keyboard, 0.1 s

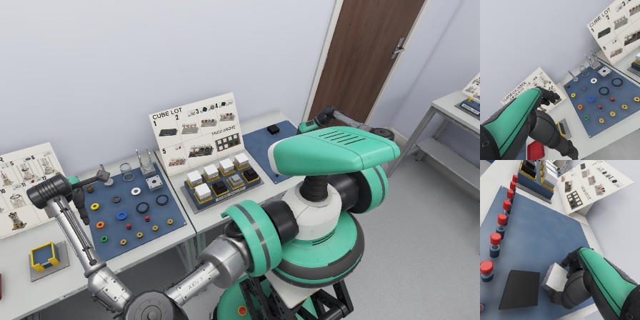R 398 995 1101, 0 100 0, -100 0 3, 28, tips 15 17 124, 15 77 125, 7 43 71, -10 40 64, -21 39 57. L -408 684 449, 0 100 -1, 50 -1 -86, 96, tips 15 12 123, 21 -106 124, 4 -106 125, -13 -107 122, -28 -104 102. Base. Camera 1017, 4 72 69, 100 -6 0

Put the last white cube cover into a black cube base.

R> x15 thumb 1 3 0 index 1 -3 -1 little 1 -1 -2
